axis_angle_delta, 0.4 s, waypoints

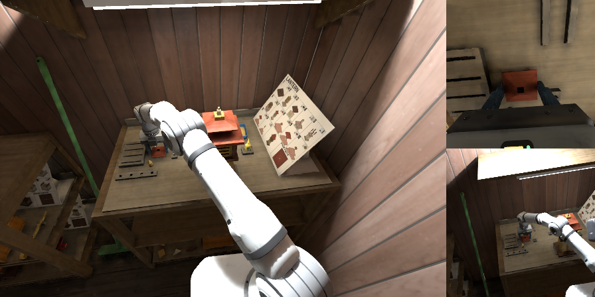R 671 391 34, 0 0 -100, 4 -100 0, 69. Head -6 46. Camera 4 142 722, 69 -7 -72, -10 -100 0

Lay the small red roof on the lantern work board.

position: -0.1 0.0 -0.5; gripper: 6.5
head: 0.0 -0.1
